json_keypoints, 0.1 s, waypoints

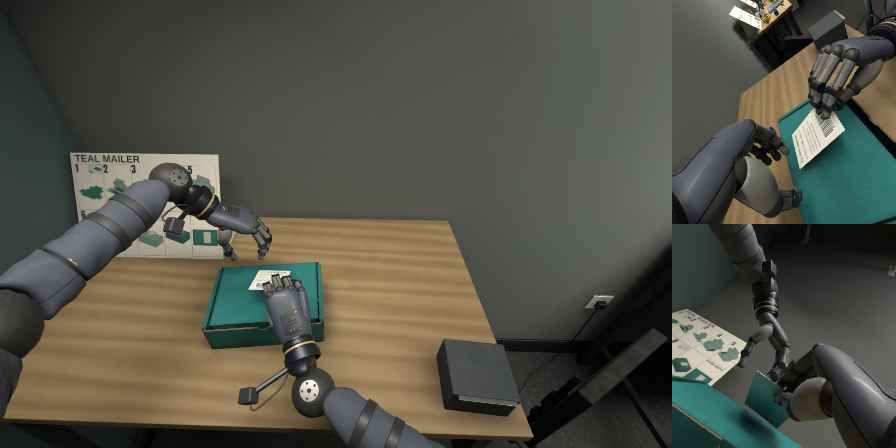R 539 148 1002, 84 38 -39, 36 16 92, 0, tips 15 44 123, 21 54 125, 4 51 124, -12 47 121, -28 50 110. L 622 218 1020, 0 0 -100, -19 98 0, 44, tips 15 -17 124, 21 -76 126, 4 -76 125, -12 -76 121, -28 -79 109. Base. Camera 135 2 1521, 77 2 -64, 3 -100 0
{"right": {"points": [438.7, 103.5, 1049.4, 535.9, 146.8, 993.1, 543.0, 150.1, 1011.5], "thumb": [15.5, 43.6, 123.5], "index": [21.0, 53.6, 125.2], "middle": [4.2, 50.7, 124.5], "ring": [-11.9, 47.3, 121.1], "little": [-27.8, 49.8, 109.6]}, "left": {"points": [621.7, 218.1, 1139.6, 616.0, 249.7, 1019.6, 628.3, 186.6, 1019.6], "thumb": [14.6, -17.0, 124.5], "index": [21.1, -76.3, 125.5], "middle": [4.3, -76.4, 125.0], "ring": [-12.2, -76.4, 121.4], "little": [-27.6, -79.2, 108.7]}, "base": [0.0, 0.0, 0.000]}

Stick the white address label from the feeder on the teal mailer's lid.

{"right": {"points": [438.1, 103.4, 1048.8, 535.6, 146.4, 992.7, 542.9, 149.7, 1011.7], "thumb": [17.6, 81.6, 99.5], "index": [19.3, 30.2, 112.6], "middle": [4.9, 40.4, 118.8], "ring": [-10.9, 41.6, 117.7], "little": [-27.7, 49.8, 109.6]}, "left": {"points": [622.0, 216.7, 1138.5, 616.2, 247.3, 1018.3, 628.6, 185.0, 1018.7], "thumb": [14.7, -17.1, 124.5], "index": [21.2, -75.6, 125.5]}, "base": [0.5, 0.0, 0.000]}
